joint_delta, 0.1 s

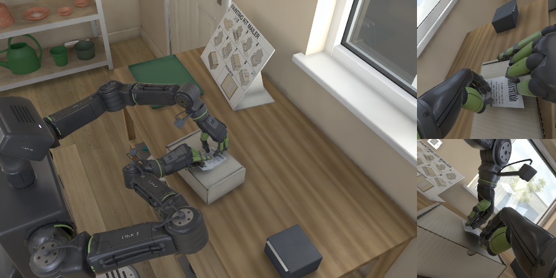R joints 103 22 -106 126 12 -100 105, 514 -25 911, 74 -3 -67, 67 4 74, 0, tips 16 28 123, 21 39 121, 4 42 123, -12 47 121, -28 90 109. L joints 93 18 -73 70 85 -73 3, 584 4 893, -3 3 -100, -64 77 5, 15, tips 15 -32 124, 21 -61 125, 4 -62 125, -13 -63 122, -28 -65 109. Torso joints 225. Base. Camera 138 -763 1843, 34 62 -71, 88 -47 2

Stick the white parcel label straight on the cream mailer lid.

R497499497498497501502500t502505499i499497498m500499499r500501500l500500500 L489503492507495509502501t500500500i500499500m500500500r500500500l500500500 T502 B500500500
